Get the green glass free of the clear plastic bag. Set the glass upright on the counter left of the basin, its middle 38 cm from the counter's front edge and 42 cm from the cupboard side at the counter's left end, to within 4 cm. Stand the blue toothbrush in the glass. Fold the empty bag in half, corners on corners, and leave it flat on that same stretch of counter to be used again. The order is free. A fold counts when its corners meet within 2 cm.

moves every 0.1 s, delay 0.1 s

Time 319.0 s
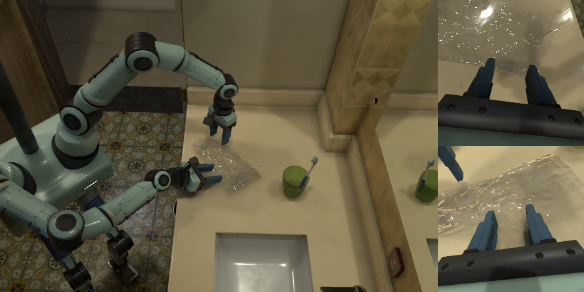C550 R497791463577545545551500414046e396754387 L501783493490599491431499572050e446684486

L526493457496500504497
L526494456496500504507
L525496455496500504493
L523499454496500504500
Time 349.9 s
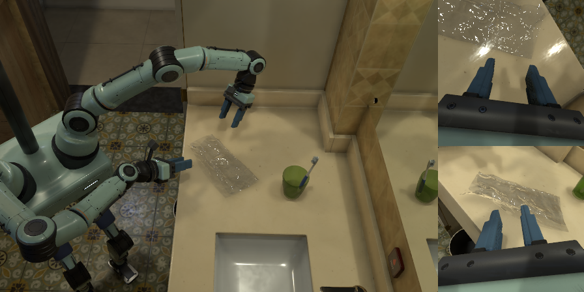C550 R471777466575537556566447447026e387739372 L507772505466588468431500572050e459702498

R484505527478484471500
R486507527478486471500
R487511527477487471500
R488514527477488470500
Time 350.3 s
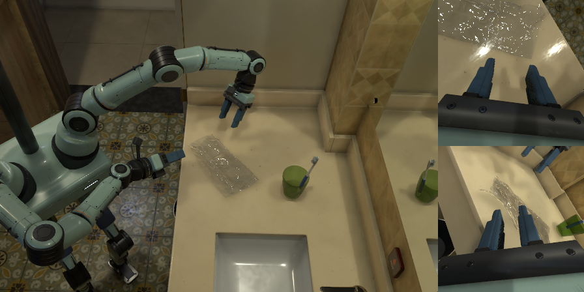C550 R465779475575525561547415477026e389747374 L507772505466588468431500572050e459702498

R489517526477489470503
R492517526480491473500
R497516525484493477491
R505513525491496484500
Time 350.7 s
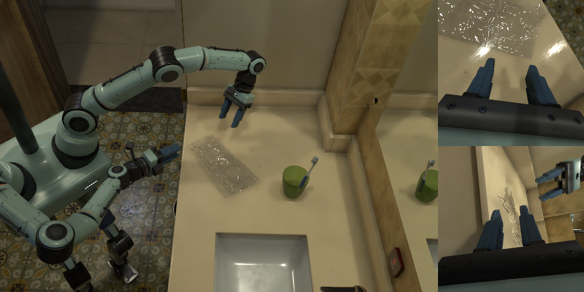C550 R462785485575515565516401505020e392755380 L507772505466588468431500572050e459702498

R511512522497498491500
R510507515
R506503507501500499500
hold
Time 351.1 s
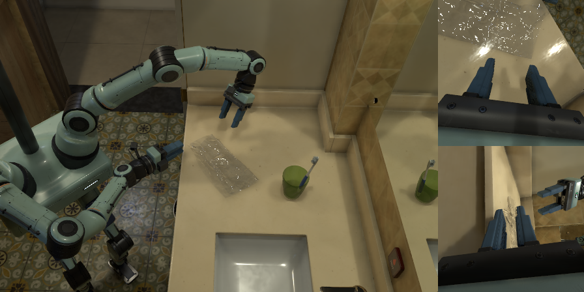C550 R465788491575511566508401507020e394761385 L507772505466588468431500572050e459702498

R500500500
hold
R500501501499500501505
R501504505495500506500
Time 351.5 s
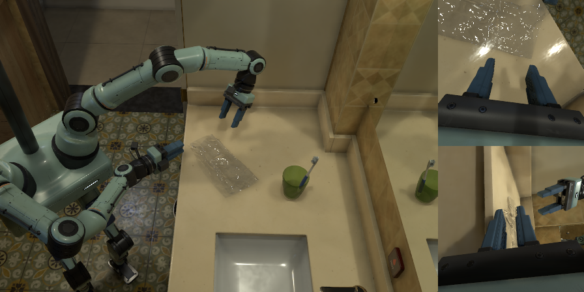C550 R465788491575511566508401507021e394761386 L507772505466588468431500572050e459702498

R502506509491500510497
R504505511491500510500
R506504510494500507500
R508501509
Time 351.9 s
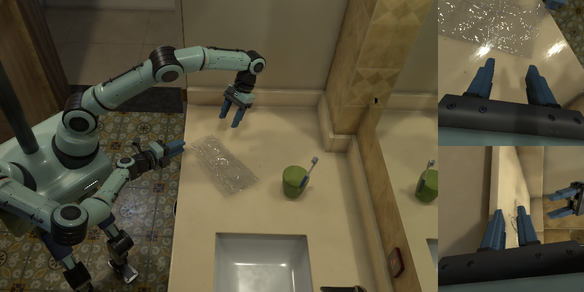C550 R467790494573524564518403516022e399749391 L507772505466588468431500572050e459702498

R509501509
R511501510
R511501510
R509501507
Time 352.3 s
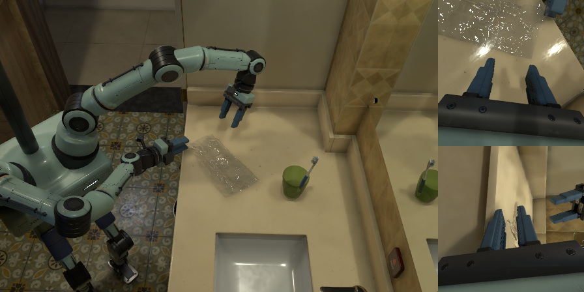C550 R470790497572526564519403517022e401748394 L507772505466588468431500572050e459702498

hold
hold
hold
R501500499500500500493
R501500498
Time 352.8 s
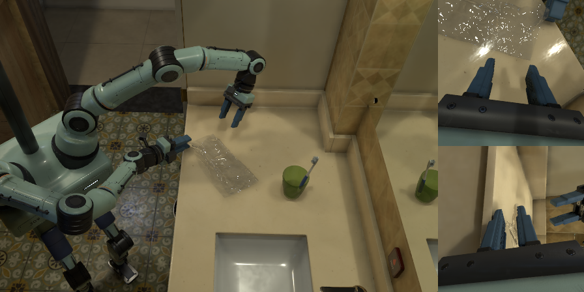C550 R471790498572526564519403517022e401748396 L506772505466588468431500572050e459702498

R501499498500500500494
hold
R499499500500500500497
hold
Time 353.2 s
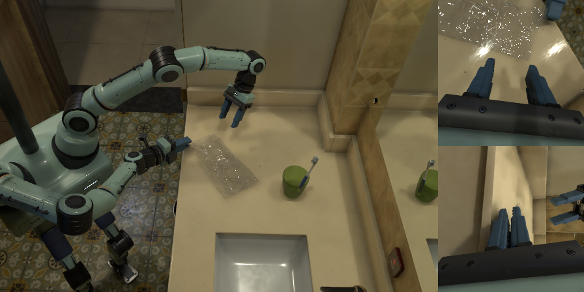C550 R471790498572526564519403517002e401747396 L507772505466588468431500572050e459702498

R500500500500500500497
hold
hold
hold
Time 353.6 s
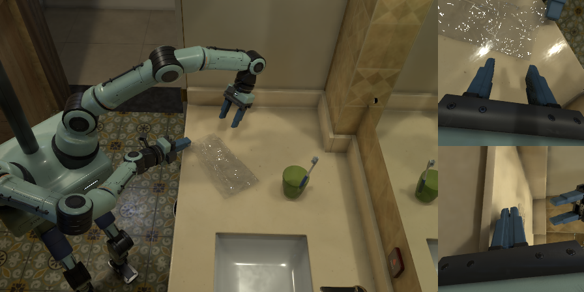C550 R471790498572526564519403517002e401747396 L507772505466588468431500572050e459702498

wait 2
R499499500506500508500
R499498500512500515500
R500496500517500521500
R500496500518500522500
R500495499518500522500
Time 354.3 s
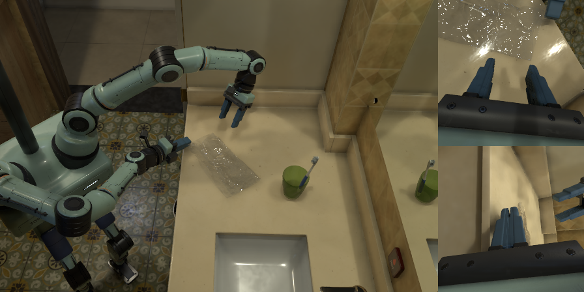C550 R471789498567529568537407504002e400748394 L507772505466588468431500572050e459702498

R500496498517500522500
R501495499517500521500
R501496500518500522500
R501496500518500522500
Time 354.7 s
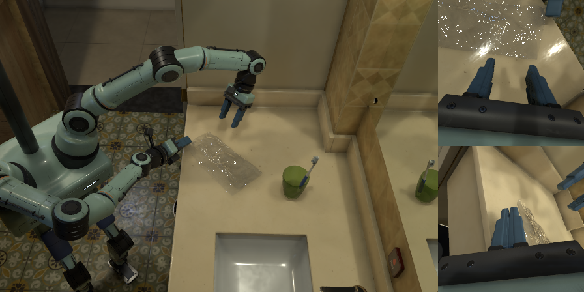C550 R471787497559531574560421485002e400748392 L507772505466588468431500572050e459702498

R501497499518500522500
R501496498517500521500
R502497498517500520500
R502498499512500514500
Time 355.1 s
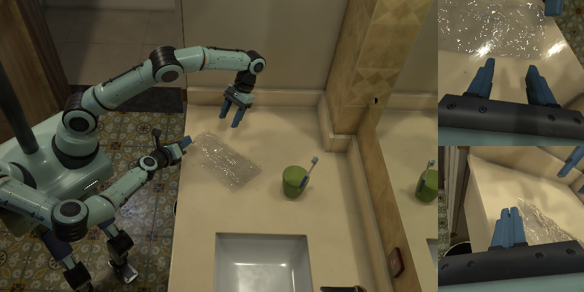C550 R472786497551529581578445470002e399748391 L507772505466588468431500572050e459702498

R501499500
R500500501501500502500
hold
hold
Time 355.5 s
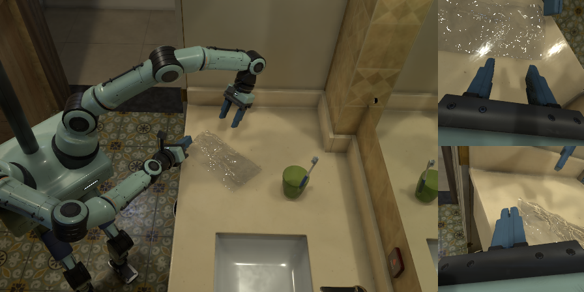C550 R472785497548527583583455466002e399748391 L507772505466588468431500572050e459702498

R500501500495500495500
R499502500491500489500
R499503501488500485500
R499503501487500484500
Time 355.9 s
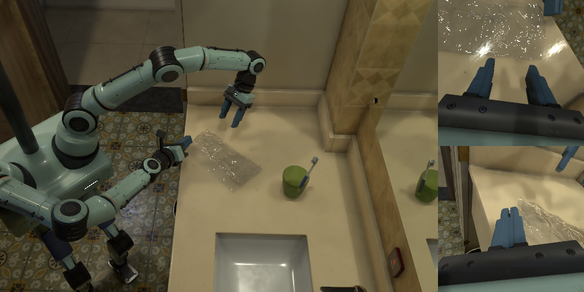C550 R472786497551529581579447470002e399748391 L507772505466588468431500572050e459702498

R500502501487500484500
R499502500488500485514
R499501500492500489510
hold
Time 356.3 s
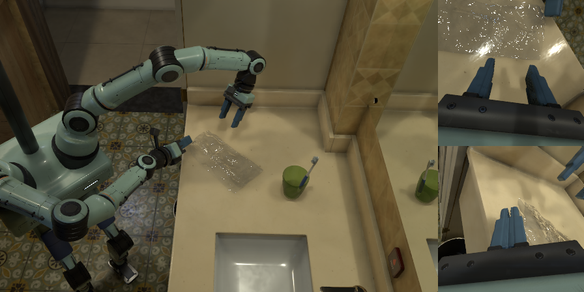C550 R472787497556531577568430478015e400748392 L507772505466588468431500572050e459702498

hold
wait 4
R500500499
R496498494
R492495489
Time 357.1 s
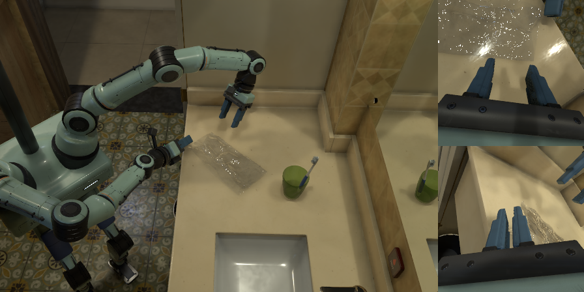C550 R471787497557530576565427480012e399748391 L507772505466588468431500572050e459702498

R489492485
R488491484
R488492484
R489493486
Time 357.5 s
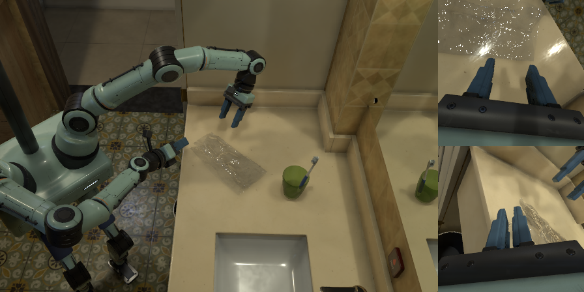C550 R468784492557530576565426480012e397747386 L507772505466588468431500572050e459702498

R492495491
hold
R499499499
hold
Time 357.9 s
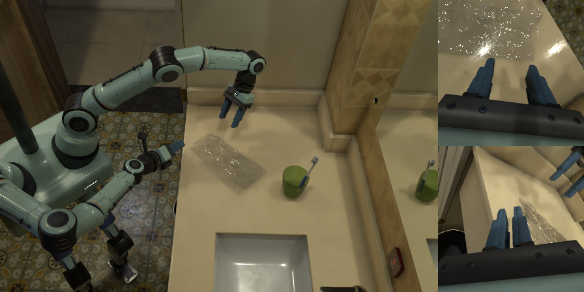C550 R465782489557530576565427480012e395745382 L507772505466588468431500572050e459702498

hold
R499498494505507507507
R497497489511514514514
R495495483515520520500
R495496481516521521507 L498500498501500499505
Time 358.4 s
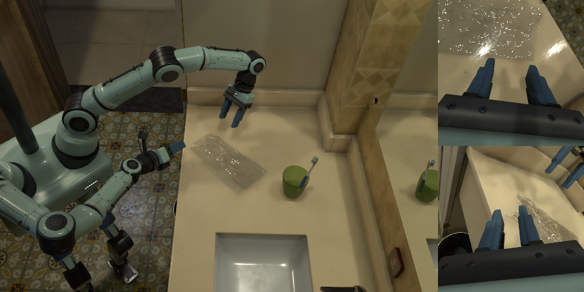C550 R465782486562531572570436468026e394746380 L507772505466588468431500572050e459702498

R498497478515520521500 L490502490504498496500
R503500476515518522507 L480503479507497493500
R510502471514515523500 L472503471509496491500
R515506467514512524506 L470502469510496491500
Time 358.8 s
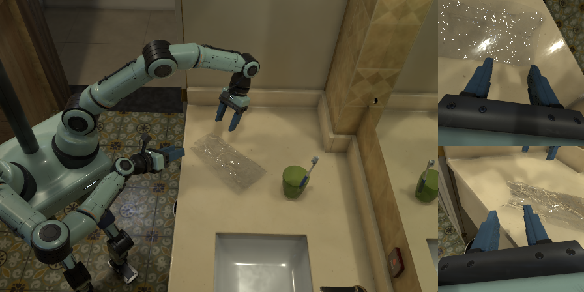C550 R465781477569537562572468439040e390748375 L501773499473593473429500570055e451690493

R519507464514510524500 L472505471510496491500
R519507465513509523500 L475509474510496491500
R514503475509507516500 L478514478510496491500
L481518481509496491505
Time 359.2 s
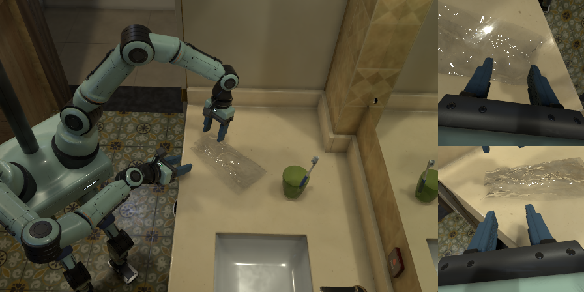C550 R471783466565545561570496429046e388741373 L493775490484597483426499567055e441680491

L483521485508497492500
L485521489507497494500
L489520493505498496500
L492518497503499498503
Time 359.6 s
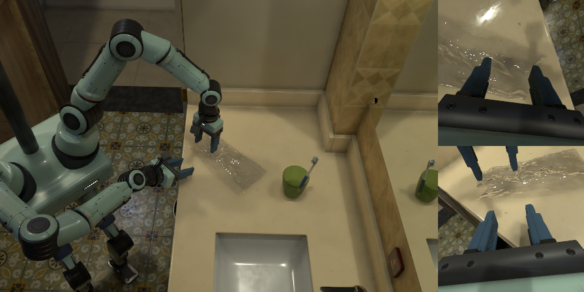C550 R472783464564547561569500427046e388737373 L486783485494600493423500563060e435675490

L494517499502500499500
L495517499501500499500
L497517499501500499500
L497517500501500499500
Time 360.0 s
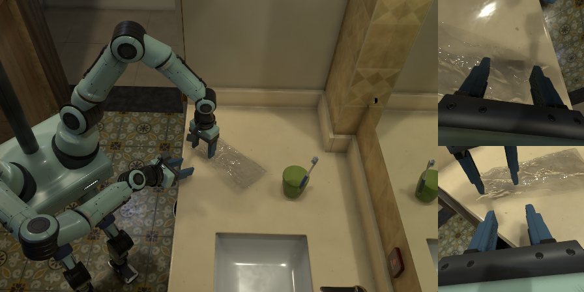C550 R472783465564547561569500427046e388737373 L485789485495600495422500563063e436675489

L498514501502500499500
L499511501502500498506
L500507500
hold
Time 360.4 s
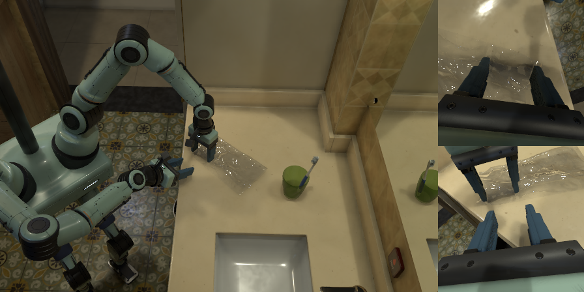C550 R472783465564547561569500427046e388737373 L484794485497600497423500563069e439677488

L500501500500500500496
hold
hold
hold
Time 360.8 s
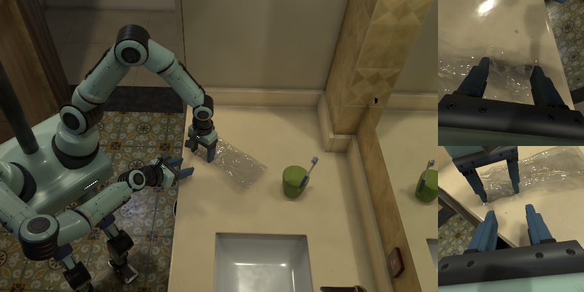C550 R472783465564547561569500427046e388737373 L484794485497600497423500563066e439677488

hold
L500491501
L501482501499500501500
L503475503498500501500
L506474505497501503500
L512474510494502505500
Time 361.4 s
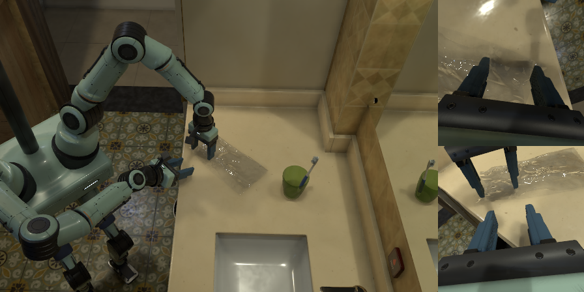C550 R472783465564547561569500427046e388737373 L485788485496600495423500563065e435675490

L518473514491503508500
L523473519489503510500
L525474521488503511493
L528481524488503511500
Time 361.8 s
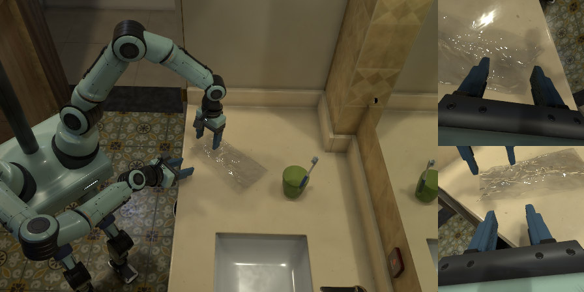C550 R472783465564547561569500427046e388737373 L491778491486598485425499566063e440678491

L530489528488503511492
L533496529488502511500
L534500528488501511500
L525502520491501508500
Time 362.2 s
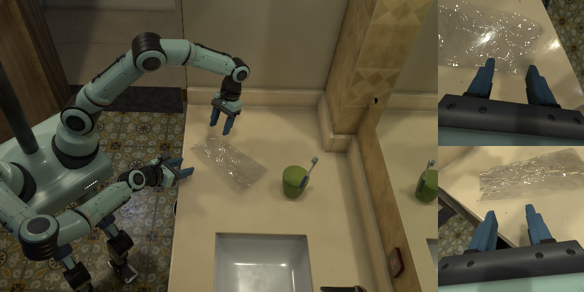C550 R472783465564547561569500427046e388737373 L500774499474593473427499568050e450689493

hold
L503501503
hold
hold
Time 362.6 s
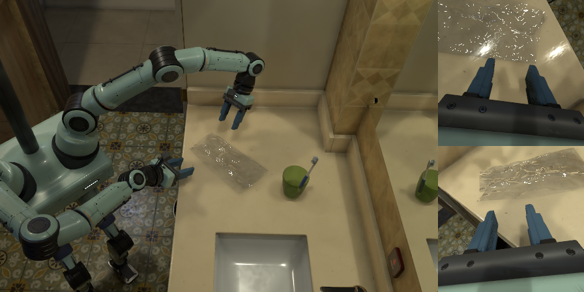C550 R472783465564547561569500427046e388737373 L507774504468588466427500569050e459702497

R495498506492495490494 L497501485505500496504
R490496511485490480489e498518497 L492500469509500492507
R485494515480487472500 L488496455511500489500
R484494514479487471494 L486494454512500488503
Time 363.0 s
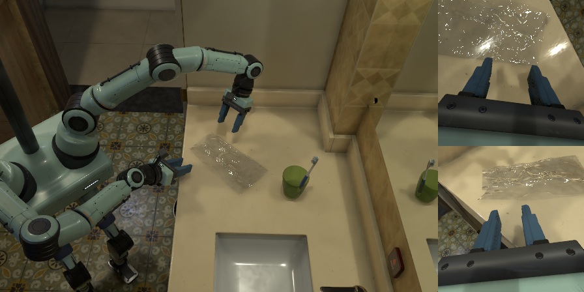C550 R470783467566544560573482434035e388741372 L505774498473592472427499569057e453692491

R483495517478486471500 L486497455511500489500
R484497517478486471496 L485502457511501489500
R486499516477486471500 L483507460511502490500
R488502516477487472500 L482511463511503490500
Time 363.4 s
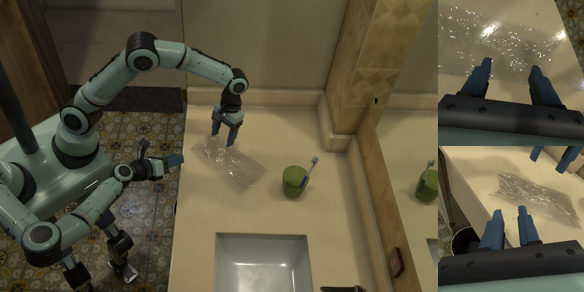C550 R464781473571535562568440456025e387746372 L500774482486598486428500569060e441679486

R492505516476488472500 L482515464510503490500
R495508517475488473500 L482519466509503490500
R498510517474489473500 L485522472507502492500
R500510517475489474500 L489525481505502494500
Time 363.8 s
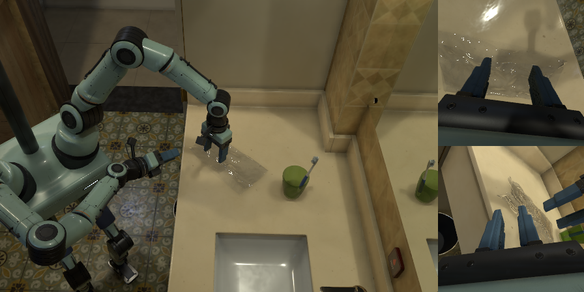C550 R461783478572529563546412488025e390746376 L494779469498600498430500572060e436676483

R503510517479491478500 L495529491
R506510516484493484497 L498530498
R511510517490496491500 L500526501
R513509517 L500519501
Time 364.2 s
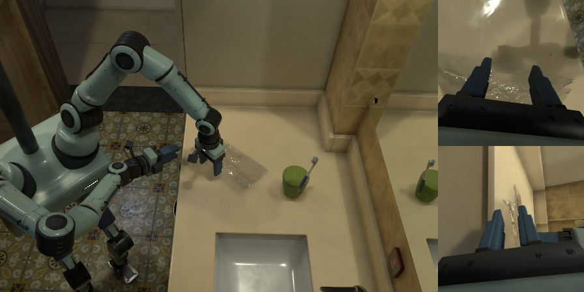C550 R462786484573526564523404513024e394745380 L492788466502600502431500572060e439678480

R511506513 L500514501
L500512501
L499509502
hold
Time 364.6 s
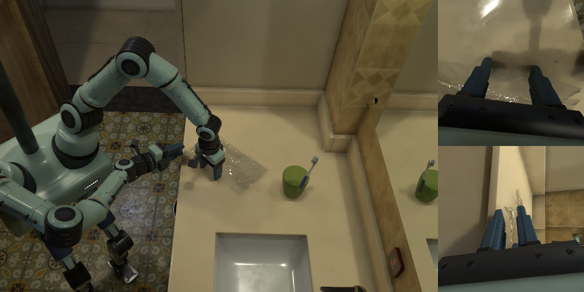C550 R466788488572526564519403517022e397746386 L492795466501600502431500572060e442680478

hold
L500503501
hold
R499500499 L500502500
R494499493501500498500 L501493499500500501500
R489498486502499497500 L503485496499500502500
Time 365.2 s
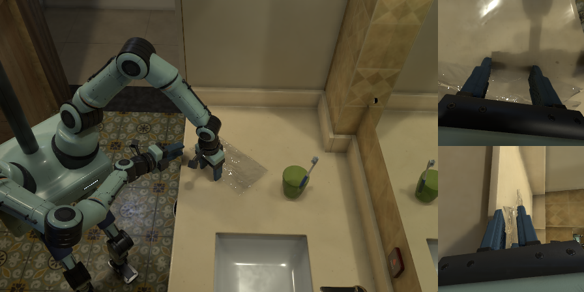C550 R465788488572526564520403517022e397746386 L492795466502600502431500572060e442680477

R486498481503499496500 L510483491498500502500
R486497481504499496500 L517488485497500503500
R487500483504499496500 L525495482497500503500
R488502484503499497503 L528500480497500503500
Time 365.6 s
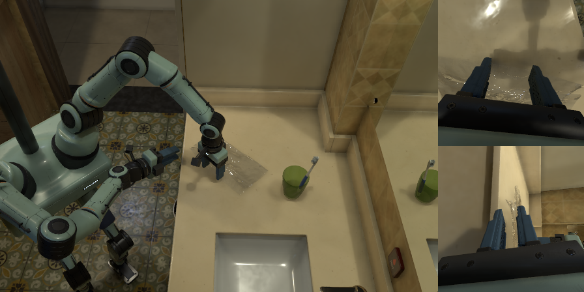C550 R460788482573520566515402514022e390753377 L496790463499600499431500572060e443682477

R487506485503499497500 L521506484498500502500
R488509486503499497500 L511511491
R488511488503499497500 L503515496
R489510489502499497503 L500515499
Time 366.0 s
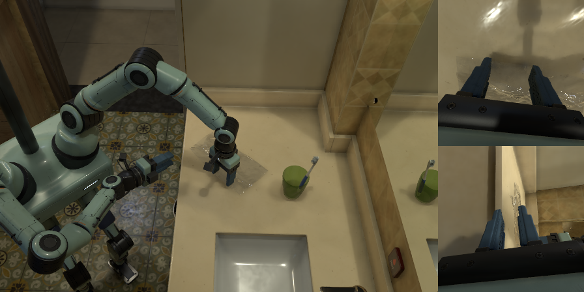C550 R457789477573516567511401511025e385758372 L502791458496600497431499572060e448686474

R490511489502499498500 L500510500
R491511490502499498500 L499505500
R494508493 L496504497
L492504494
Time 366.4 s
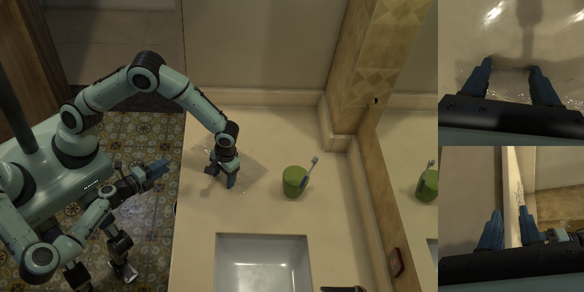C550 R452794473572511568508401508028e377768368 L502794457497600497431500572060e449688473

L489503491
L488503490
L488503489
L489503489
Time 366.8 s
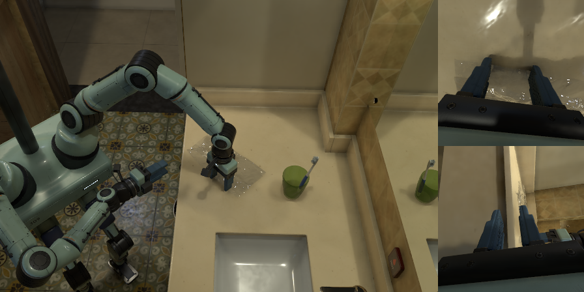C550 R452794472572511568508401508028e377769368 L499794454497600497431500572060e447686472

L489502489
L489502490
L489502491
L489502491
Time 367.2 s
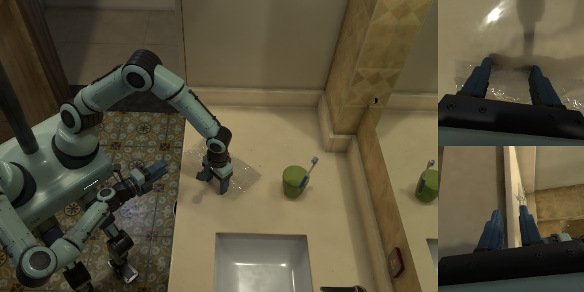C550 R452794472572511568508401508028e377769368 L496794451497600497431500572060e446685471

L488502491
L488502490
L488502489
L489502489
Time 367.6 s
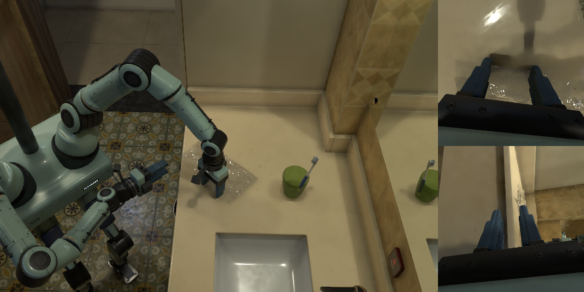C550 R452794472572511568508401508028e377769368 L492794448497600497431500572060e444684470

L489503489
L489503491
L492503494
L495503497
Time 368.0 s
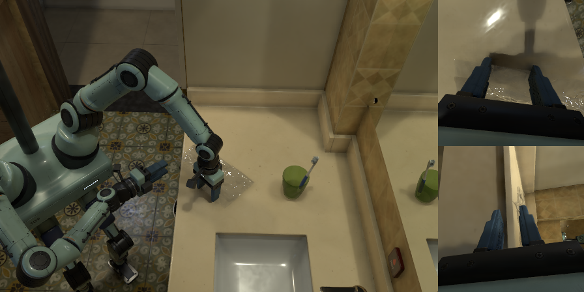C550 R452794472572511568508401508028e377769368 L489794444497600497431500572060e443683469

hold
hold
hold
R498501500503497498503 L496503497
R496501499505495495496 L493503495
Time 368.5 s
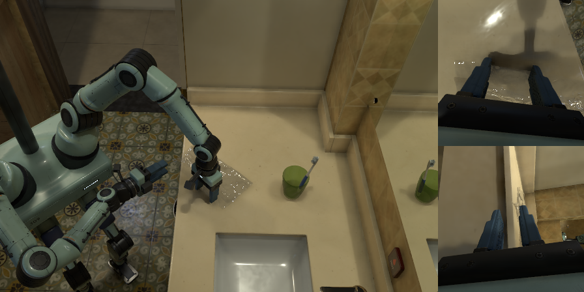C550 R452794472572510569507400507031e376770368 L488794444497600497431500572060e443683469

R494502499507493494500 L490503492
R494501499507492493500 L489504492
R494501499507492494500 L490504492
R495501499506493494500 L491504492
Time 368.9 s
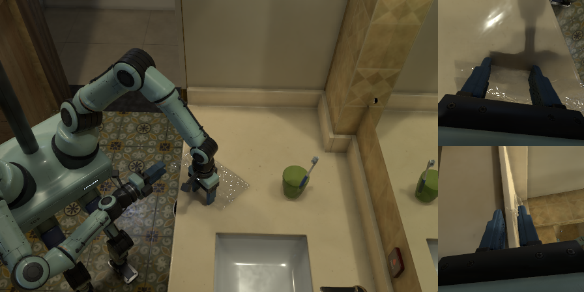C550 R450794472565498576499400499024e363789371 L485794441497600497431500572060e442682468

R499501503504496496500 L493503494
R504500508502498498503
R508499511e511501508
R510499512500500500496e516496506
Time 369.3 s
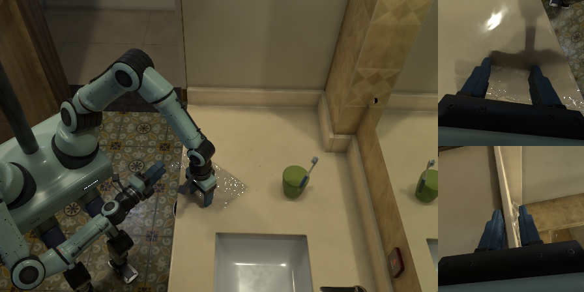C550 R450794474562493578496400495027e358798377 L484794440497600497431500572060e441682467

R511500511500500500500e517494505
R511500511e516494506
R509500508e512495504
R505500505e507498503
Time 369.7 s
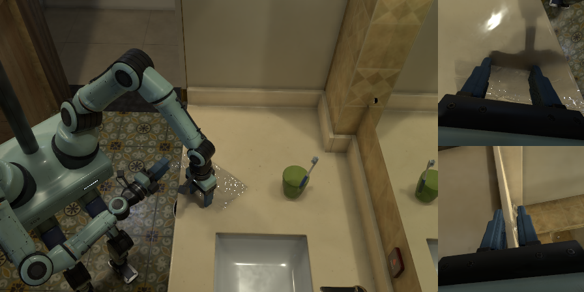C550 R454794478562493578496400495022e364796379 L484794440497600497431500572060e441682467

Re502500501
hold
hold
R500500500500500500493
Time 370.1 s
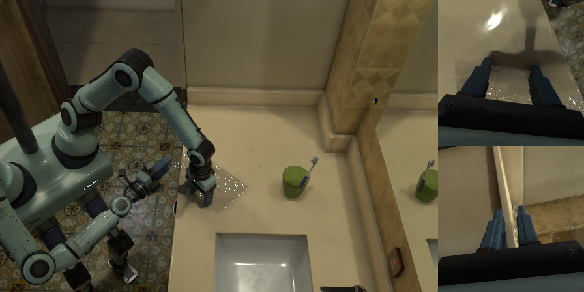C550 R454794479562493578496400495022e365796380 L484794440497600497431500572060e441682467

R499501500
R499501500500500500495
R500501500
R503500499
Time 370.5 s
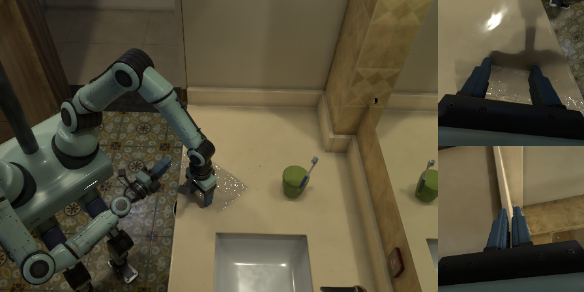C550 R454794478562493578496400495010e365796380 L484794440497600497431500572060e441682467

R505500498
R507499496
R507499496
hold
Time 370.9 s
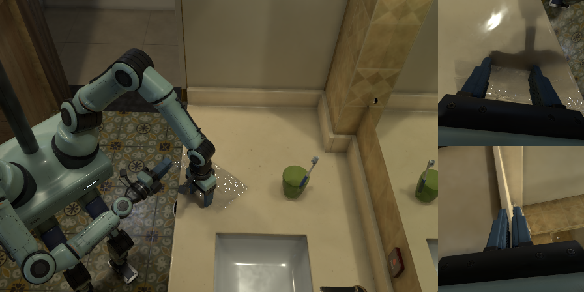C550 R456794478562493578495400495010e365796380 L484794440497600497431500572060e441682467

R503500499
hold
R501500500500500500497
hold
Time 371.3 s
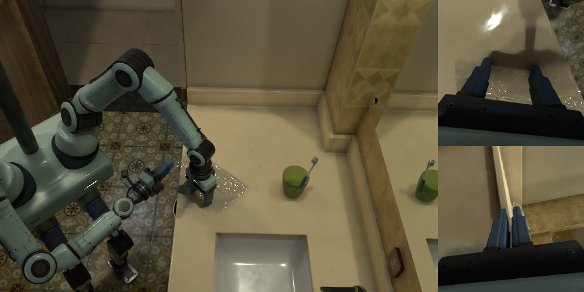C550 R457794477562493578495400495004e366795380 L484794440497600497431500572060e441682467

R500501500500500500497
hold
hold
R500500500
hold
